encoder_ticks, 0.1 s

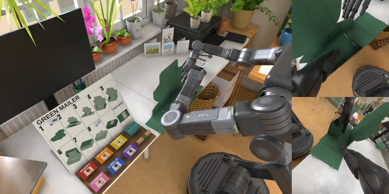R joints 51 29 -37 56 79 -85 -83, 541 -241 751, 0 -4 -100, -1 100 -4, 29, tips 56 104 74, 26 142 99, 4 154 102, -17 145 97, -40 123 85. L joints 60 20 -77 102 52 -95 77, 371 8 780, -49 0 -87, -87 0 49, 29, tips 56 -104 74, 27 -144 97, 5 -153 102, -18 -145 97, -40 -123 85. Torso joints 270. Base. Camera 52 760 1609, 48 -54 -69, -76 -65 -2
2631,2377,1632,2684,2945,1081,1108,29,56,104,74,26,142,99,4,154,102,-17,145,97,-40,123,85,2730,2271,1168,3212,2638,970,2919,29,56,-104,74,27,-144,97,5,-153,102,-18,-145,97,-40,-123,85,270,0,0,2048

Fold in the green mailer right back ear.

2619,2383,1637,2705,2952,1078,1115,31,56,104,74,29,145,93,4,153,101,-18,145,97,-40,123,85,2724,2268,1172,3191,2665,971,2904,14,55,-104,74,27,-143,97,5,-145,111,-18,-145,97,-40,-123,85,270,0,0,2048
